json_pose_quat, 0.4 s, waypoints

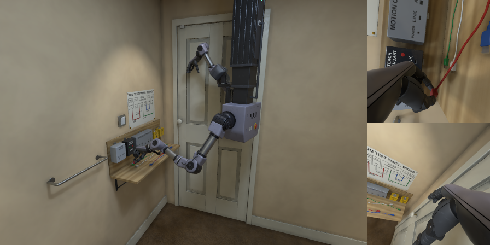R 514 -74 1561, 0 0 -100, 100 0 0, 96, tips 15 -12 123, 26 105 124, 5 106 125, -16 106 122, -40 102 103. L 570 552 906, 18 67 -72, -98 12 -14, 4, tips 14 -32 124, 21 -57 125, 5 -45 63, -12 -43 56, -28 -40 51. Base. Camera -590 1329 1532, 64 -73 -24, -76 -65 0
{"right": {"position": [0.514, -0.074, 1.561], "rotation": [0.000, -0.707, -0.707, 0.000], "gripper": 0.096, "thumb": [0.015, -0.012, 0.123], "index": [0.026, 0.105, 0.124], "middle": [0.005, 0.106, 0.125], "ring": [-0.016, 0.106, 0.122], "little": [-0.040, 0.102, 0.103]}, "left": {"position": [0.570, 0.552, 0.906], "rotation": [0.320, -0.633, 0.676, 0.199], "gripper": 0.004, "thumb": [0.014, -0.032, 0.124], "index": [0.021, -0.057, 0.125], "middle": [0.005, -0.045, 0.063], "ring": [-0.012, -0.043, 0.056], "little": [-0.028, -0.040, 0.051]}, "base": [0.000, 0.000, 0.000]}

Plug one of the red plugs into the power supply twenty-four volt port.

{"right": {"rotation": [-0.001, -0.707, -0.707, -0.001]}, "left": {"position": [0.582, 0.569, 0.936], "rotation": [0.347, -0.530, 0.763, 0.126], "gripper": 0.000, "thumb": [0.017, -0.046, 0.120], "index": [0.020, -0.044, 0.119], "middle": [0.005, -0.044, 0.063], "little": [-0.027, -0.040, 0.051]}}
